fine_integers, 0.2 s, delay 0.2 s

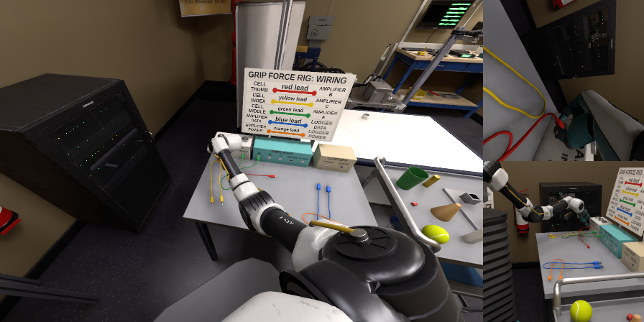R 697 -263 49, 46 -38 -80, 64 77 0, 6, tips 18 32 123, 16 60 126, 6 45 63, -11 43 56, -22 42 51. Base. Camera 69 -44 650, 60 -35 -71, -50 -87 1
69689,-26311,4926,8651,23771,-2821,575,1813,3198,12346,1583,6036,12566,633,4510,6282,-1054,4311,5598,-2214,4175,5109,0,0,0

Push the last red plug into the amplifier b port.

69479,-26105,5363,8652,23773,-2819,1239,1600,2794,12466,1465,6648,12543,636,4368,7070,-1046,4068,6275,-2144,3986,5703,-14,9,2
